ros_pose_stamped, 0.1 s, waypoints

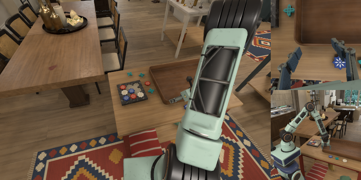R 472 -195 85, 42 18 -89, 40 -92 1, 90. Base. Camera -3 129 762, 64 -5 -76, -8 -100 0
pose: {position: {x: 0.4725, y: -0.1949, z: 0.0852}, orientation: {x: -0.951, y: -0.199, z: -0.233, w: 0.045}}
gripper: {position: 0.0898}
base: {forward: 0.0000, left: 0.0000, turn_left: 0.000}

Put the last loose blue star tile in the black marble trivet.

pose: {position: {x: 0.4413, y: -0.2709, z: 0.0538}, orientation: {x: -0.960, y: -0.145, z: -0.239, w: 0.031}}
base: {forward: -0.0001, left: -0.0001, turn_left: 0.000}
